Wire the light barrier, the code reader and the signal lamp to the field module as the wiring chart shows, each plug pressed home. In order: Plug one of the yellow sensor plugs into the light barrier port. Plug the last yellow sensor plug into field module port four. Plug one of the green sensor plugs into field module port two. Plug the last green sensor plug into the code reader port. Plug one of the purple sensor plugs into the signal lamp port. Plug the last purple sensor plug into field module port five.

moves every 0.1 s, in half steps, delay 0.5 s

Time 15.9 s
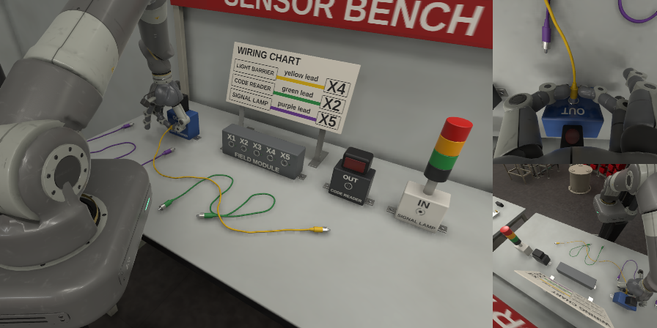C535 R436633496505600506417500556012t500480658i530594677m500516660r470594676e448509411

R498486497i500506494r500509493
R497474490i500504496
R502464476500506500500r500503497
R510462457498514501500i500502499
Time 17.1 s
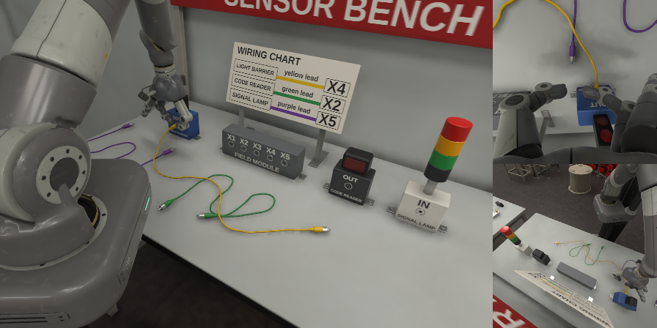C535 R446622478505600506429500570025t500475658i530625657m500523660r470625657e452492397

R586496417498518501500
R586498417498518501500
R589500418498516501500
R589500418497516502500
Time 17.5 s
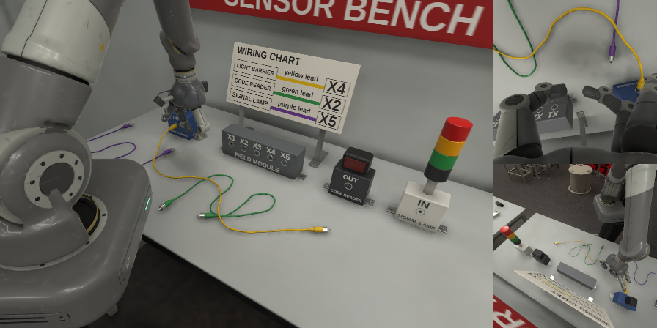C535 R465619459504600504440500580025t500475658i530625657m500523660r470625657e459483384

R589500418497516502500
R590500419498516501500
R589504418498516501500
R590506419498516501500
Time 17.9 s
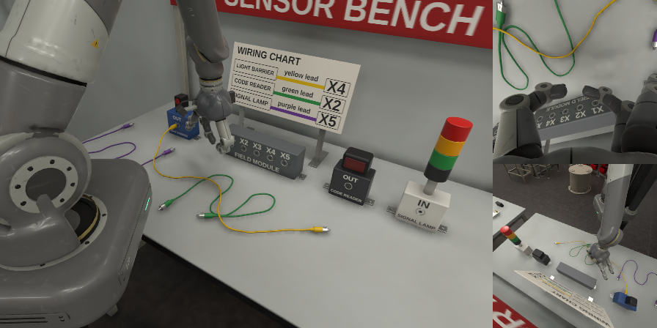C535 R484619440504600503451499587025t500475658i530625657m500523660r470625657e465478372

R590506419498518501500
R590506419500518500500
R591508421500520500500
R589512422498522501500
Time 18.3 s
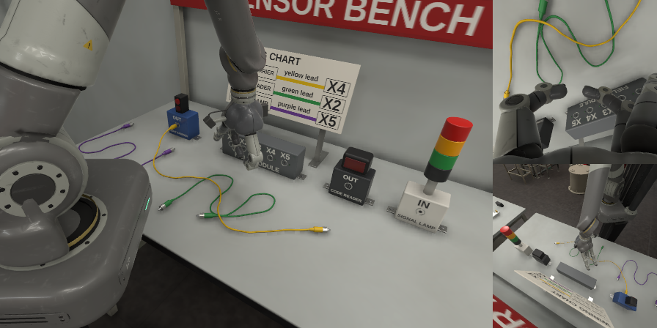C535 R504619421503600502462500593025t500475658i530625657m500523660r470625657e471476362

R581514429498522501500
R572514436498522501500
R557516450498522501500
R544518464500522500500
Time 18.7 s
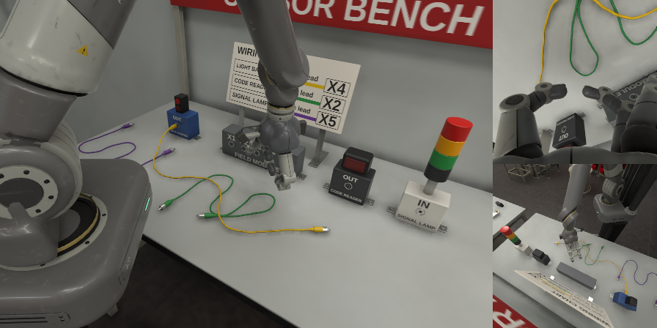C535 R521620406502600501473499596025t500475658i530625657m500523660r470625657e477477356

R527516478500518500500
R510512490500512500500
R503506496500506500500
hold
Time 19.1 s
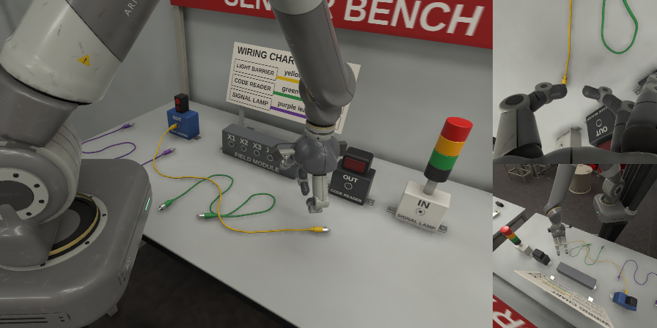C535 R539624389500600500492500600025t500475658i530625657m500523660r470625657e487481350

hold
hold
hold
R500512500
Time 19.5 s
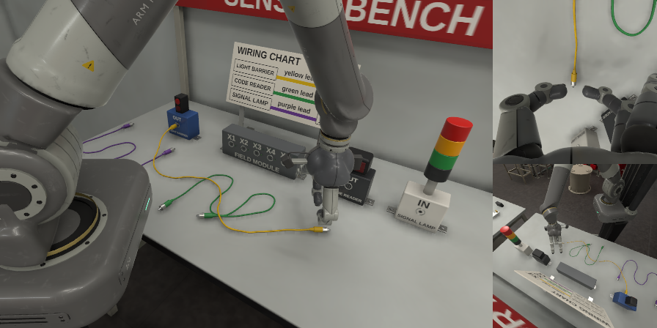C535 R543627386500600500502500600025t500475658i530625657m500523660r470625657e489483349

R500524500500502500500
R500538500
R501544502499502498500
R500542500
R500534500e513516518
